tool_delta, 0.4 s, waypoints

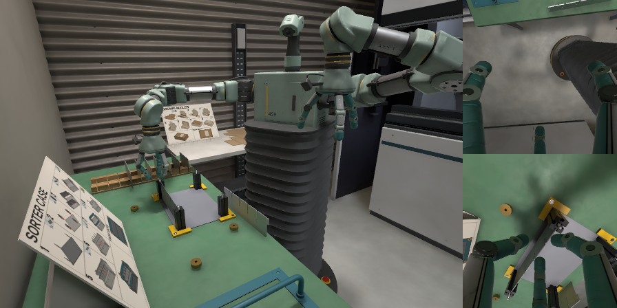R -285 353 848, -1 100 -2, 88 2 48, 37, tips 0 -27 146, 23 13 147, -23 13 147. L 261 152 657, 0 100 0, -79 0 61, 142, tips 0 82 147, 71 -41 147, -71 -41 147. Base. Camera 472, -1 32 95, 100 3 0

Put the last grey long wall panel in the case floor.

R660459494498501500501t500499500i500499500m500500500 L500501500 B500500500
